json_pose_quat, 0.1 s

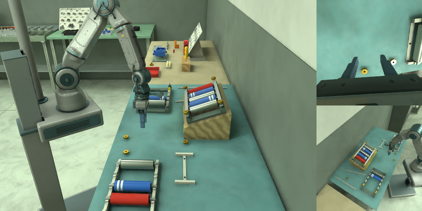R 317 -275 953, -8 -12 -99, -57 -81 14, 54. Base. Camera -189 -1313 1637, 44 77 -46, 86 -51 -3
{"arm": {"position": [0.317, -0.275, 0.953], "rotation": [0.069, 0.951, -0.300, -0.019], "gripper": 0.054}, "base": [0.000, 0.000, 0.000]}

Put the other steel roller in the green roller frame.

{"arm": {"position": [0.285, -0.321, 0.952], "rotation": [0.050, 0.952, -0.300, -0.015]}}
